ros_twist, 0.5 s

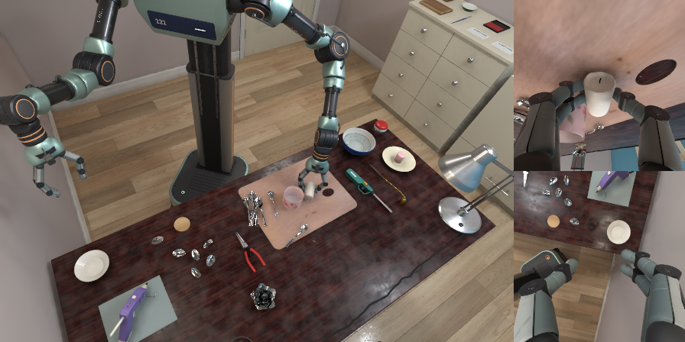R 672 -146 1063, 17 30 -94, 87 -50 0, 62, tips 0 -40 146, 12 39 146, -12 39 146. L 281 555 780, 34 -1 -94, 1 100 0, 34, tips 0 26 145, 12 -25 146, -12 -26 146. Camera 1046 450 1830, -60 -10 -80, -25 97 7

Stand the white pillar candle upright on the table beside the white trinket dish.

right_twist: {linear: {x: 0.000, y: 0.000, z: 0.000}, angular: {x: 0.00, y: 0.00, z: 0.00}}
right_gripper: {position: 0.062}
right_thumb: {thumb_x: 0.000, thumb_y: 0.000, thumb_z: 0.000}
right_index: {index_x: 0.000, index_y: 0.000, index_z: 0.000}
right_middle: {middle_x: 0.000, middle_y: 0.000, middle_z: 0.000}
left_twist: {linear: {x: 0.000, y: 0.003, z: 0.059}, angular: {x: 0.00, y: 0.00, z: 0.00}}
left_gripper: {position: 0.019}
left_thumb: {thumb_x: 0.000, thumb_y: 0.000, thumb_z: 0.000}
left_index: {index_x: 0.000, index_y: 0.000, index_z: 0.000}
left_middle: {middle_x: 0.000, middle_y: 0.000, middle_z: 0.000}
